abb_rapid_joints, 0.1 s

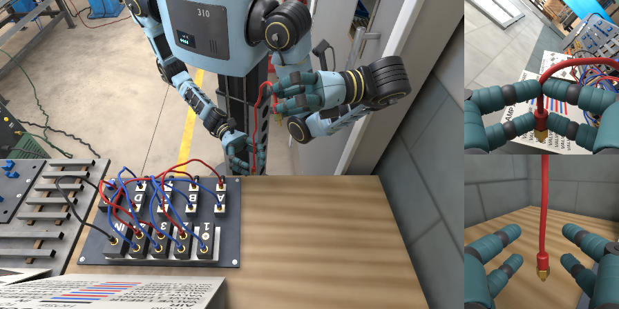R joints -10 4 -65 95 42 1 40, 248 250 971, 43 90 -3, 90 -43 0, 40, tips 18 -28 131, 19 28 131, -19 29 131, -19 -29 131. L joints 1 17 65 136 114 -98 11, 326 319 1285, 66 -75 -3, -49 -40 -77, 0, tips 19 8 109, 19 -8 107, -19 -12 108, -19 11 108. Torso joints 806. Base. Camera 670 483 1591, -52 -38 -77, -53 84 -6
T_ROB_R: MoveAbsJ [-10.4,3.6,-65.4,94.8,41.8,1.3,40.0], vmax, fine, tool0;
T_ROB_R: g_MoveTo 40.2;
T_ROB_R: Set_thumb [18.4,-28.1,131.2];
T_ROB_R: Set_index [18.6,28.3,131.1];
T_ROB_R: Set_middle [-18.6,28.9,131.0];
T_ROB_R: Set_ring [-18.6,-28.9,131.0];
T_ROB_L: MoveAbsJ [1.1,16.6,65.0,136.0,114.0,-98.2,11.1], vmax, fine, tool0;
T_ROB_L: g_MoveTo 0.0;
T_ROB_L: Set_thumb [18.6,8.1,108.9];
T_ROB_L: Set_index [18.6,-7.9,107.4];
T_ROB_L: Set_middle [-18.6,-11.7,107.9];
T_ROB_L: Set_ring [-18.6,11.2,107.8];
Set_torso [805.5];
Set_base [0.0,0.0,0.0];

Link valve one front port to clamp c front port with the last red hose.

T_ROB_R: MoveAbsJ [-10.8,3.4,-65.5,94.7,41.6,1.4,39.8], vmax, fine, tool0;
T_ROB_R: g_MoveTo 31.9;
T_ROB_R: Set_thumb [18.4,-23.1,131.2];
T_ROB_R: Set_index [18.6,23.3,131.1];
T_ROB_R: Set_middle [-18.6,23.9,131.0];
T_ROB_R: Set_ring [-18.6,-23.8,131.0];
T_ROB_L: Set_thumb [18.6,-0.1,102.6];
T_ROB_L: Set_index [18.6,2.0,99.7];
T_ROB_L: Set_middle [-18.6,-0.8,100.5];
T_ROB_L: Set_ring [-18.6,0.1,99.8];
